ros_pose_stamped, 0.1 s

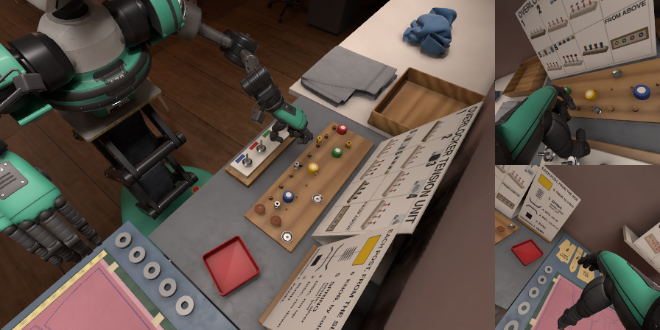R 452 -281 1122, 0 0 -100, 100 0 0, 96, tips 15 -12 123, 21 106 124, 4 106 125, -13 107 122, -28 104 102. L 532 237 889, 2 -5 -100, -85 -52 1, 23, tips 17 -20 106, 17 -74 107, 7 -43 74, -10 -41 64, -22 -40 58. Base. Camera 793 -237 1525, -39 43 -81, 76 65 -3
right_pose: {position: {x: 0.4521, y: -0.2806, z: 1.1215}, orientation: {x: 0.707, y: 0.707, z: -0.001, w: 0.000}}
right_gripper: {position: 0.0960}
right_thumb: {thumb_x: 0.0150, thumb_y: -0.0120, thumb_z: 0.1231}
right_index: {index_x: 0.0211, index_y: 0.1057, index_z: 0.1242}
right_middle: {middle_x: 0.0040, middle_y: 0.1062, middle_z: 0.1253}
right_ring: {ring_x: -0.0125, ring_y: 0.1067, ring_z: 0.1216}
right_little: {little_x: -0.0281, little_y: 0.1044, little_z: 0.1022}
left_pose: {position: {x: 0.5318, y: 0.2373, z: 0.8886}, orientation: {x: 0.873, y: -0.487, z: 0.018, w: 0.016}}
left_gripper: {position: 0.0234}
left_thumb: {thumb_x: 0.0168, thumb_y: -0.0200, thumb_z: 0.1060}
left_index: {index_x: 0.0167, index_y: -0.0737, index_z: 0.1074}
left_middle: {middle_x: 0.0066, middle_y: -0.0432, middle_z: 0.0737}
left_ring: {ring_x: -0.0104, ring_y: -0.0415, ring_z: 0.0639}
left_little: {little_x: -0.0223, little_y: -0.0405, little_z: 0.0577}
base: {forward: 0.0000, left: 0.0000, turn_left: 0.000}

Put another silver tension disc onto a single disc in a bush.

right_pose: {position: {x: 0.4516, y: -0.2806, z: 1.1217}, orientation: {x: 0.707, y: 0.707, z: 0.000, w: 0.000}}
right_thumb: {thumb_x: 0.0149, thumb_y: -0.0119, thumb_z: 0.1231}
left_pose: {position: {x: 0.5763, y: 0.2193, z: 0.8846}, orientation: {x: 0.901, y: -0.433, z: 0.013, w: 0.009}}
left_thumb: {thumb_x: 0.0169, thumb_y: -0.0201, thumb_z: 0.1059}
left_index: {index_x: 0.0167, index_y: -0.0738, index_z: 0.1074}
left_middle: {middle_x: 0.0066, middle_y: -0.0432, middle_z: 0.0739}
left_ring: {ring_x: -0.0104, ring_y: -0.0416, ring_z: 0.0645}
left_little: {little_x: -0.0213, little_y: -0.0400, little_z: 0.0586}
base: {forward: 0.0000, left: 0.0001, turn_left: 0.000}
